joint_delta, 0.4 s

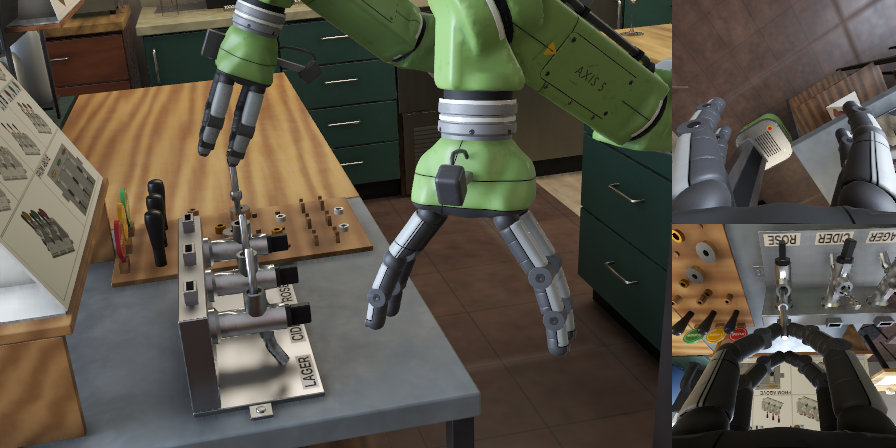R joints -18 11 37 81 122 135 54, 600 -58 215, 40 1 -92, 0 100 0, 3, tips 19 -9 147, 18 11 147, -18 6 146, -18 -6 146. L joints 21 -25 65 85 109 152 -121, 422 360 168, 11 16 -98, 84 -54 0, 126, tips 18 74 147, 18 -74 147, -18 -74 147, -18 74 147. Torso joints 808. Base. Camera 607 924 501, -13 -92 -38, -98 17 -7

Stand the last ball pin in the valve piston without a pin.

R509498455512555444546497t500507497i500488495m500493497r500507497 B500500500
